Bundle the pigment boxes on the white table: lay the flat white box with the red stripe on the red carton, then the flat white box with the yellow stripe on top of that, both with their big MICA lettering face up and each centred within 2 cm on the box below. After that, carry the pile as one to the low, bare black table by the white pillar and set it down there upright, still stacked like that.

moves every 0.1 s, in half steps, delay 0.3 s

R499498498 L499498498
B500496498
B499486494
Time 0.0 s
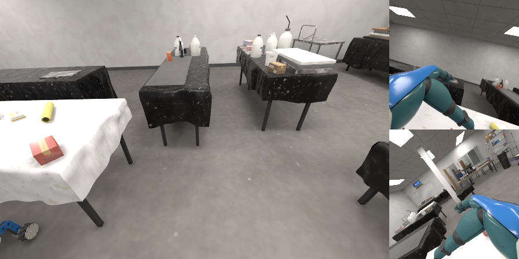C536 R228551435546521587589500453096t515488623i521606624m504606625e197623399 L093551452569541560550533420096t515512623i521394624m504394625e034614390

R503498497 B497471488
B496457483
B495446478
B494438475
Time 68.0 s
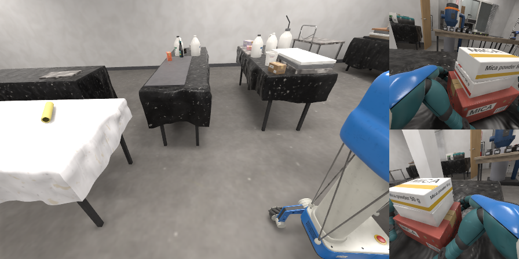C536 R832682319492567574600501510096t516474616i521622613m504614620e729646280 L830683349504567426400500494096t515526616i521380615m504385619e753633447

Ri500499501
R500496494 L498496505
R500494485 L498494516
R501488470 L497488531
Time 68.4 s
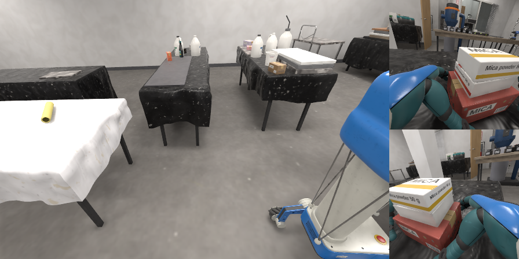C536 R832682319492567574600501510096t515476617i521617617m504617619e729646280 L830683349504567426400500494096t515524616i521383617m504383619e753633447

R502482452 L496482549
R505470442 L495470558
R505456442 L495458558
R504436451 L497438551
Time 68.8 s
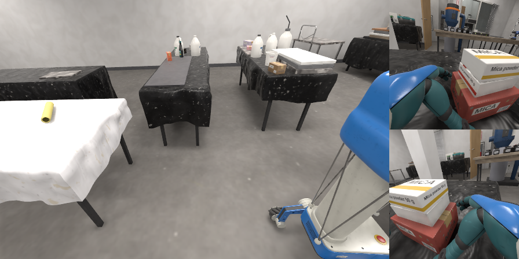C536 R832681315492567574600501510096t515477617i521617617m504617619e730645278 L830682353504567426400500494096t515524617i521383617m504383618e752632449

R503418460 L497418540e510442556
R502408467 L497408531e514438552
R502412471 L496410527e514442546
R500428478 L496428523e510452535
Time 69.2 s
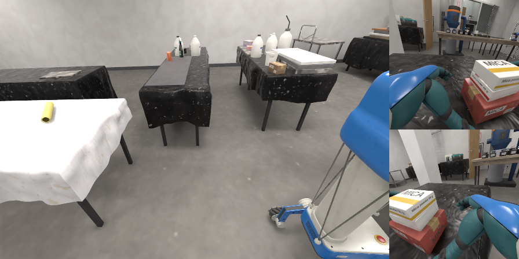C536 R833671304492567574600501509096t515477617i521617617m504617619e731643271 L829672364505567426400500494096t515524617i521383617m504383618e751624460

R500450485 L497450514
R499472492 L498472507
hold
hold
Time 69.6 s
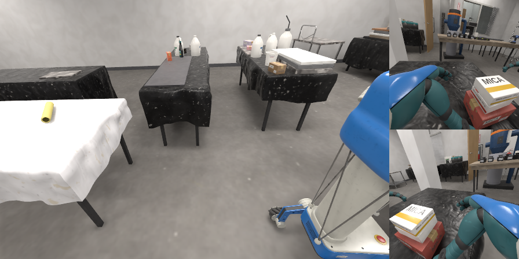C536 R834656299492567574600501509096t515477617i521617617m504617619e733640265 L829656370504567426400500494096t515524617i521383617m504383618e753613470

R500498500
hold
hold
hold
